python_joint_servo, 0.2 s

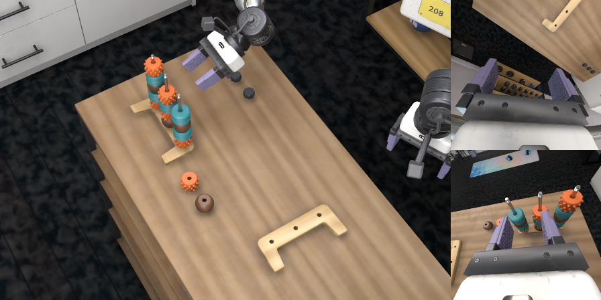R joints 74 82 -95 129 7 -70 -84, 491 -446 209, 83 -37 -42, -41 -91 0, 53. L joints 92 24 -65 96 94 -115 73, 508 89 385, 0 0 -100, 0 -100 0, 94. Torso joints 356. Camera 1292 206 1516, -44 -31 -85, -58 81 0
right.servo_j([1.297, 1.426, -1.650, 2.256, 0.123, -1.214, -1.462])
right.gripper.move(0.053)
left.servo_j([1.600, 0.419, -1.138, 1.673, 1.649, -2.009, 1.277])
left.gripper.move(0.094)
torso.move(0.356)

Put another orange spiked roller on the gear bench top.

right.servo_j([1.290, 1.583, -1.632, 2.269, 0.138, -1.082, -1.497])
